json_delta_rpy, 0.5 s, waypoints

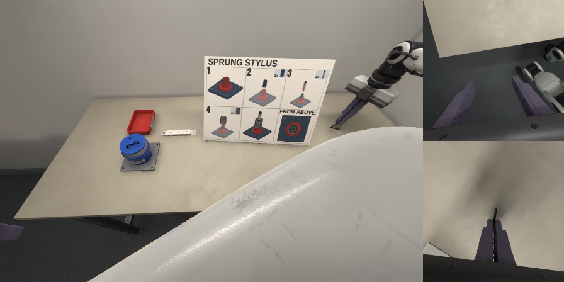R 246 -729 41, 0 7 -100, -100 3 0, 3. L 362 300 173, 0 0 -100, -48 -88 0, 75. Base. Head -30 53. Camera 134 -37 491, 52 -30 -80, -50 -86 0

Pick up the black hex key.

{"right": {"position": {"x": 0.7, "y": 14.4, "z": 43.6}, "rotation": {"roll": 0.3, "pitch": 0.0, "yaw": 0.4}, "grip": 0.00}, "left": {"position": {"x": 0.0, "y": 0.1, "z": 0.0}}, "head": {"pan": 0.1, "tilt": -0.1}}
